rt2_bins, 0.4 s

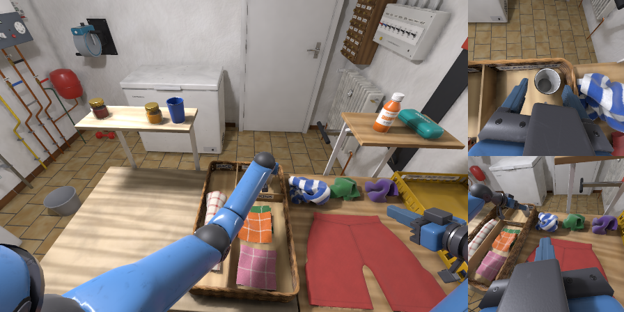R 512 -333 287, 75 43 -50, 50 -86 0, 0. L 780 15 107, 63 -6 -77, -10 -100 0, 71. Base. Head 13 41. Camera 113 18 761, 73 16 -66, 22 -98 0

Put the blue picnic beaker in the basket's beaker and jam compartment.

0 128 128 128 128 128 128 247 112 147 173 127 118 129 63 128 128 128 128 128
